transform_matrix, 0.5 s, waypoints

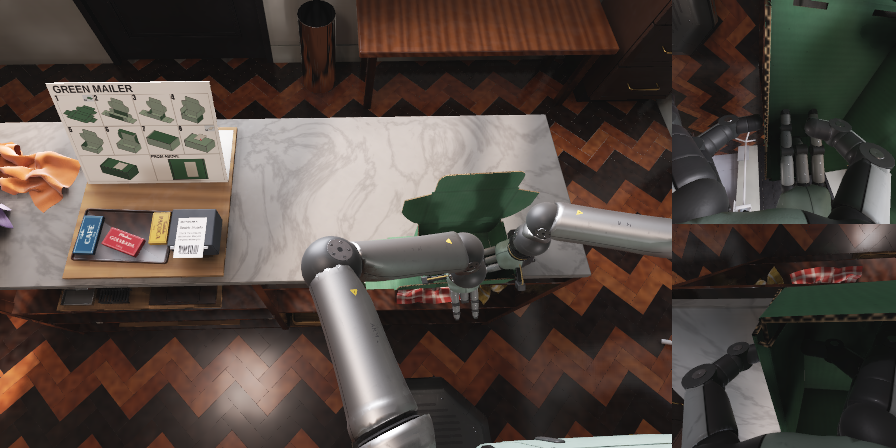R 527 -151 869, 7 -13 -99, 0 99 -13, 26, tips 0 -20 129, 23 98 133, 0 23 130, -23 98 133. L 486 -8 910, 21 -24 -95, 98 6 20, 40, tips 0 29 129, 23 -102 129, 0 -28 131, -23 -102 130. Base. Camera 200 338 1940, 40 -2 -92, -4 -100 1
right matrix: -0.998 -0.004 0.067 0.527 -0.013 0.991 -0.132 -0.151 -0.066 -0.133 -0.989 0.869; gripper: 0.026; thumb: 0.000 -0.020 0.129; index: 0.023 0.098 0.133; middle: 0.000 0.023 0.130; ring: -0.023 0.098 0.133
left matrix: -0.009 0.978 0.208 0.486 0.969 0.060 -0.239 -0.008 -0.246 0.199 -0.948 0.910; gripper: 0.040; thumb: 0.000 0.029 0.129; index: 0.023 -0.102 0.129; middle: 0.000 -0.028 0.131; ring: -0.023 -0.102 0.130
base: 0.000 0.000 0.000

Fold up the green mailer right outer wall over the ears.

right matrix: -0.998 0.002 0.068 0.527 -0.009 0.988 -0.153 -0.151 -0.068 -0.153 -0.986 0.867; gripper: 0.023; thumb: 0.000 -0.019 0.129; index: 0.023 0.104 0.127; middle: 0.000 0.022 0.130; ring: -0.023 0.103 0.129
left matrix: -0.009 0.978 0.208 0.485 0.969 0.060 -0.239 -0.008 -0.246 0.200 -0.948 0.910; ring: -0.023 -0.103 0.129
